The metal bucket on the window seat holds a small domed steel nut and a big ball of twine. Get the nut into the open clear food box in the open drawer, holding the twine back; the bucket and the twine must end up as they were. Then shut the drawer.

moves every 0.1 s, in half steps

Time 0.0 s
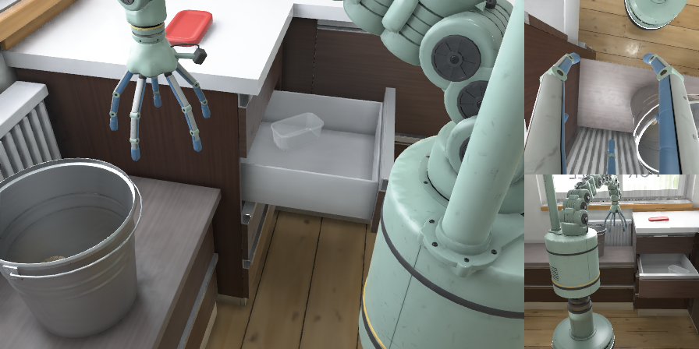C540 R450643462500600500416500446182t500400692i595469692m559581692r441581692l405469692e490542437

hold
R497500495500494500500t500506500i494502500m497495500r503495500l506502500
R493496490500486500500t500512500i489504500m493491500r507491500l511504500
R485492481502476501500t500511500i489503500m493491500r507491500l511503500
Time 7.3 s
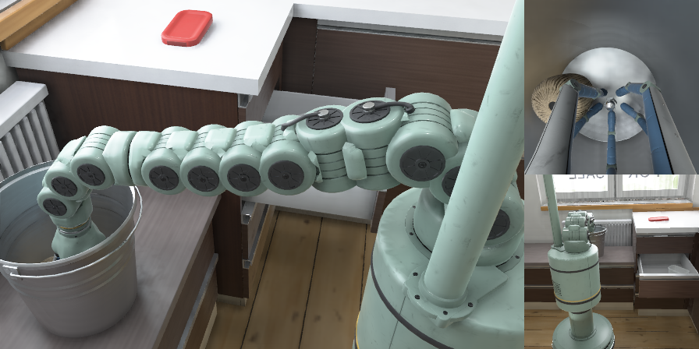C540 R413711412493600505568509427033t500477691i522493692m514519691r486519691l478493692e467617400

Rt500505500i495502500m497496500r503496500l505502500
Rt500505500i495502500m497496500r503496500l505502500
Rt500505500i495502500r503496500l505502500
Rt500505500i499500500m500501500r500499500l501500500
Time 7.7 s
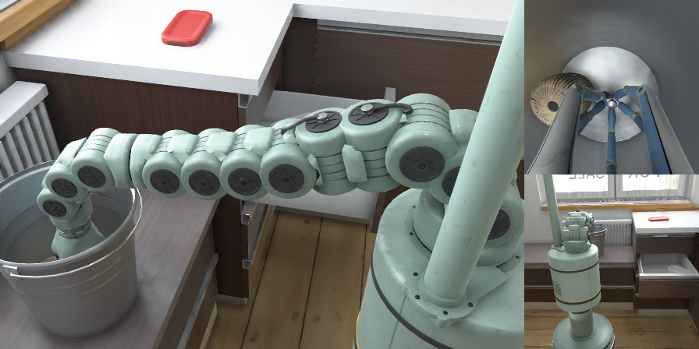C540 R413711412493600505568508427022t500484692i516495692m511515692r489514692l484495692e467618400

Rt500506497i490503495m494492496r506492496l510503495
Rt500513493i480507490m488483491r512483491l521507490
Rt500519491i472509487m483476488r517476487l528509487
R500498500i474509488m484478488
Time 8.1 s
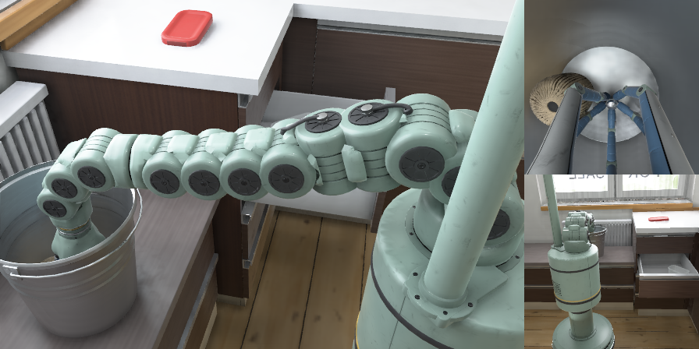C540 R413712412493600505568509427018t500485690i514496690m509513690r490513691l485495691e467618400

R500488500l528509487
R500476500m485479489
R501458498
R500440500
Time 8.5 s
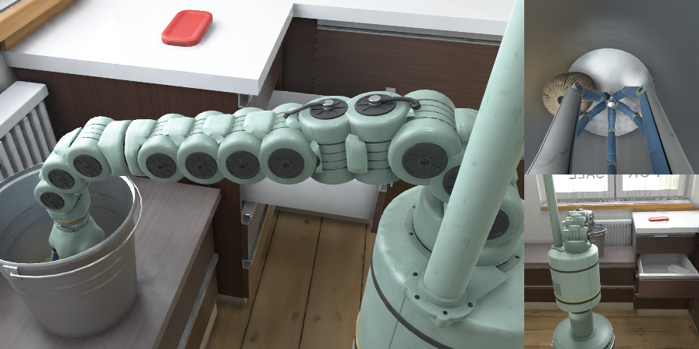C540 R413705412493600505568509427018t500485690i514496690m509513690r490513691l485495691e466611400

R498418501
R495408503
R495402503500502500500
R498402501500504500500
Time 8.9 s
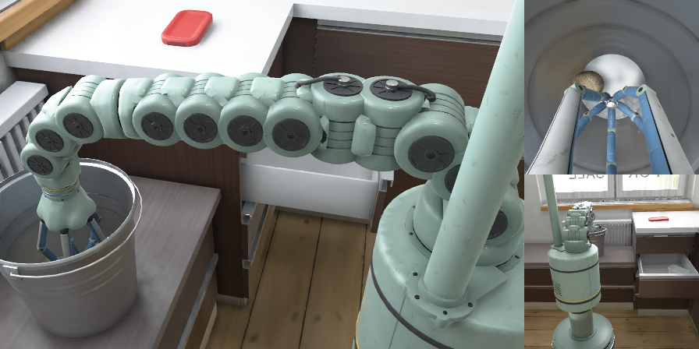C540 R412686412491599506567510427018t500485690i514496690m509513690r490513691l485495691e467594401

R502396501500508500500
R506396500498510499500e509426492
R509394498498512499500
R509394496500512500500
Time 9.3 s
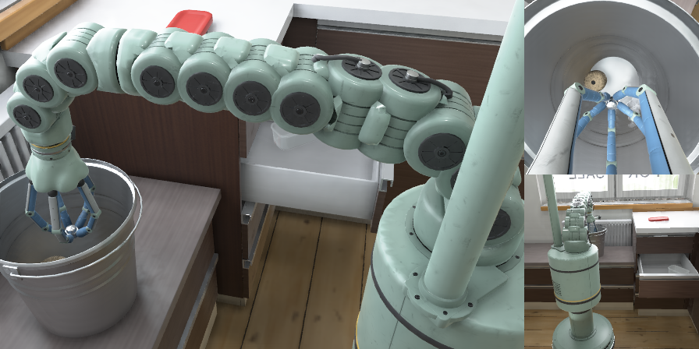C540 R413664412491599506562510422018t500485690i514496690m509513690r490513691l485495691e470576399

R511392499502512501500
R509396498500512500500
R506410500500512500500
R506434500500508500500
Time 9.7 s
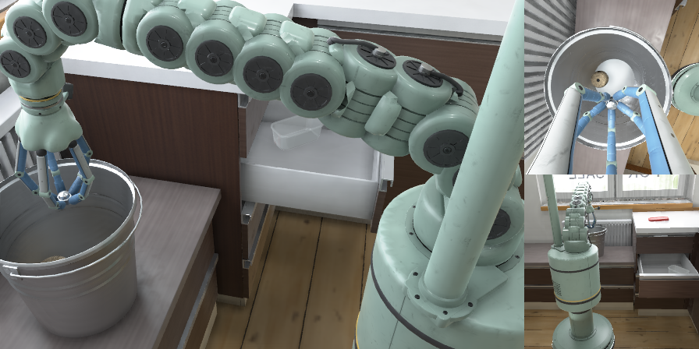C540 R415644412489599507555512417018t500485690i514496690m509513690r490513691l485495691e474563398

R504462499501504498500
Ri475508489m484480489r516477488l528510487
Rm484480489r516477488l528510487
Rm484480489r516477488l528510487
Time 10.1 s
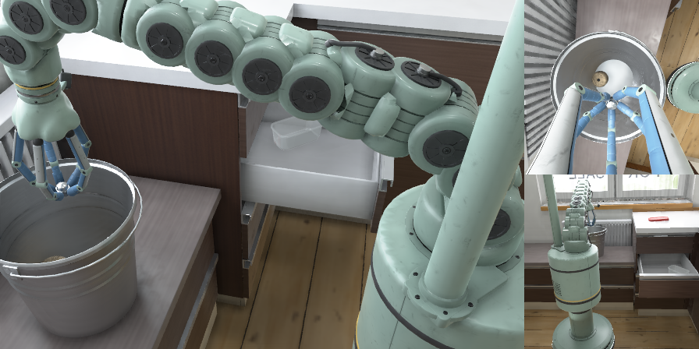C540 R415640412490599507554512417018t500485690i514496691m509513690r490513691l485495691e474562398

Rm484480489r516477488l528510487
Rm484480489r515476488l528510487
R504500501500502500500m484480489r515476488l528510487
R520498510498510501500m483480489r515476488l528510487
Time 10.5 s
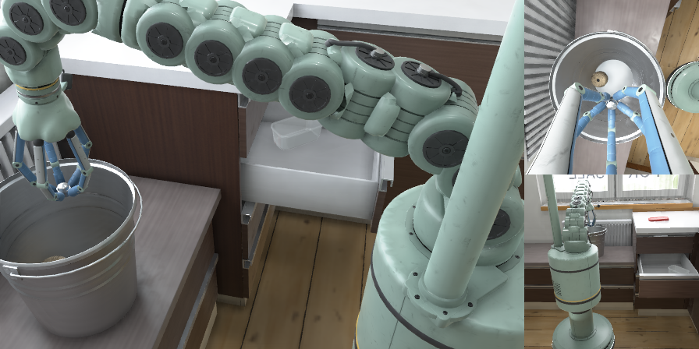C540 R416641412491599507553511416018t500485690i514496691m509513690r490513691l485495691e474562398

R539494517498518501500m483480489r515476488l528510487
R557488527498524501500m483480489r515476487l528510487
R568492530498530501500m483480489r515476487
R579494535496534501500m483480489r515476487
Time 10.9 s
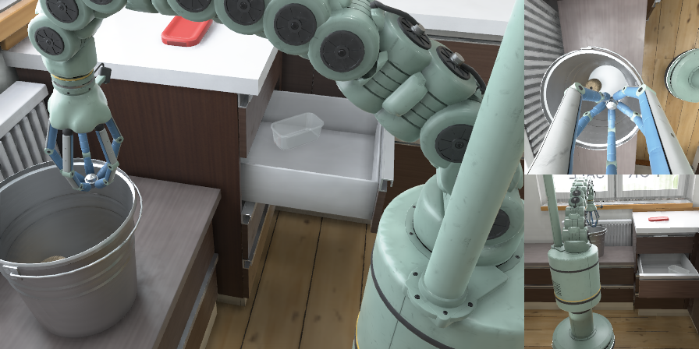C540 R428640418490599507536510407018t500485690i514496691m509513690r490513691l485495691e483549400

R584496534496536501500i475507489m483480489r515476487
R585500537496538499500m483481489r515476487
R586504539496538499500i475507489m483481489r515476487l528510486
R584510541494538498500i475507489m483481489r515476487l528510486
